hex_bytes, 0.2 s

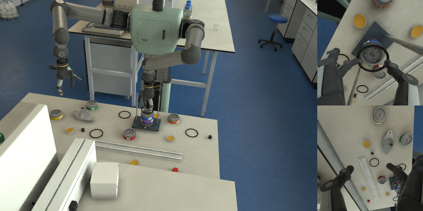R -463 852 1309, 1 100 2, 34 -2 94, 80, tips 0 -50 145, 23 103 129, 0 48 146, -23 103 129. L -3 1013 1407, 0 100 2, 44 2 -90, 61, tips 0 44 145, 23 -78 145, 0 -35 146, -23 -78 145. Base. Camera 1162, 4 58 81, 100 -7 0

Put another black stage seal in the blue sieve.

8008008008008008005D58008008008008008008008008008008008008067FF862800800800A23800800800800800800800800800800800800800800800
